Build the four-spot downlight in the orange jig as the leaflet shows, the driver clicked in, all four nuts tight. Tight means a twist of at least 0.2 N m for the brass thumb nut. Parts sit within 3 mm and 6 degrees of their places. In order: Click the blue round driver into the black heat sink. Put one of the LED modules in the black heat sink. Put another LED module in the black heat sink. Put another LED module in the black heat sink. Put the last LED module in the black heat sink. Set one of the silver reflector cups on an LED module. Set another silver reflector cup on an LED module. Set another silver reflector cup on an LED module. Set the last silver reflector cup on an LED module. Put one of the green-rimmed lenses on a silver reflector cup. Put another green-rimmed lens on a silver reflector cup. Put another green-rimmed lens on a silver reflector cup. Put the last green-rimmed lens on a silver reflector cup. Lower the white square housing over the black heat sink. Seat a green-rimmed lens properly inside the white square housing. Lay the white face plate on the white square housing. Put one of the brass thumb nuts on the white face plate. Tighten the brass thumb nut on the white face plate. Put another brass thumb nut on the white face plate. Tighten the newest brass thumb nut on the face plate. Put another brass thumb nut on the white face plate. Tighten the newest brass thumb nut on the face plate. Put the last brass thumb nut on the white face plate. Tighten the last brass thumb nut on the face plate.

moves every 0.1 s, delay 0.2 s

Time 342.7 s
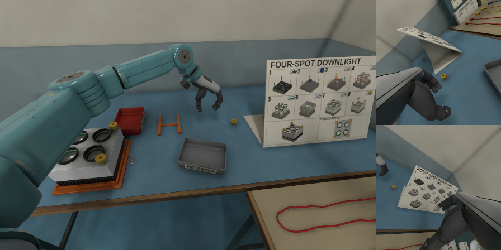C541 R589528300500600500547500588096t515488623i521606624m504606625e616511225 L526590375500600499405499469046t515484624i521423625m504423625e448547329

L546512500501485500500
L534514500501488500500
L520514499501492500500
L509511500
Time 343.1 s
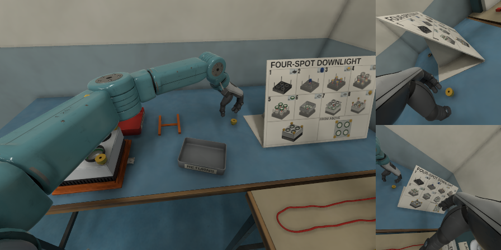C541 R589528300500600500547500588096t515488623i521606624m504606625e616511225 L545594375499600499413499450046t515484624i521423625m504423625e463548327

L502506500
L500503500
hold
hold
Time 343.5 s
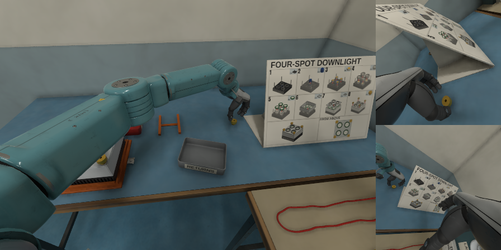C541 R589528300500600500547500588096t515488623i521606624m504606625e616511225 L550598375499600499417499444046t515484624i521423625m504423625e469549325

L499506500
L498512501501500499500
L498515501
L499514501t500497500i500502500m500502500
